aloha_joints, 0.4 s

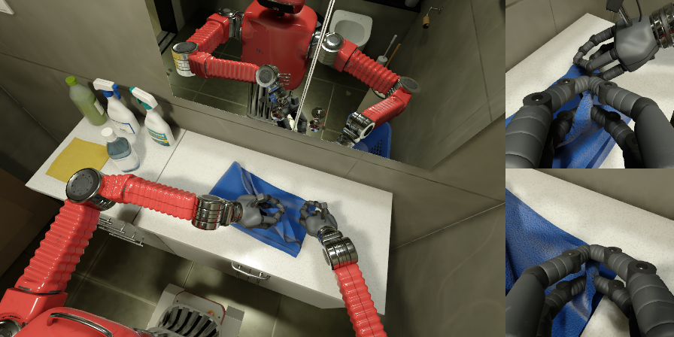R joints 84 73 -68 109 -101 50 -81, 634 -331 85, 69 33 -64, 47 -88 5, 0, tips 18 -4 147, 18 5 148, -18 8 145, -18 -9 145. L joints 106 8 -82 97 -116 52 -46, 548 -224 181, 46 -69 -56, -83 -56 0, 0, tips 18 4 147, 18 -6 148, -18 -9 148, -18 7 148. Torso joints 314. Camera 257 -206 922, 48 11 -87, 32 -95 5
[1.858, 0.142, -1.435, 1.693, -2.032, 0.915, -0.801, 0.00, 0.018, 0.004, 0.147, 0.018, -0.006, 0.148, -0.018, -0.009, 0.148, -0.018, 0.007, 0.148, 1.467, 1.268, -1.192, 1.904, -1.769, 0.869, -1.409, 0.00, 0.018, -0.004, 0.147, 0.018, 0.005, 0.148, -0.018, 0.008, 0.145, -0.018, -0.009, 0.145, 0.314]

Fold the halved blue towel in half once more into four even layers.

[1.858, 0.142, -1.435, 1.693, -2.032, 0.916, -0.801, 0.00, 0.019, -0.022, 0.131, 0.018, 0.034, 0.119, -0.018, 0.032, 0.120, -0.018, -0.031, 0.121, 1.422, 1.255, -1.208, 1.874, -1.794, 0.815, -1.425, 0.00, 0.018, 0.023, 0.130, 0.018, -0.035, 0.119, -0.018, -0.024, 0.124, -0.018, 0.023, 0.125, 0.314]
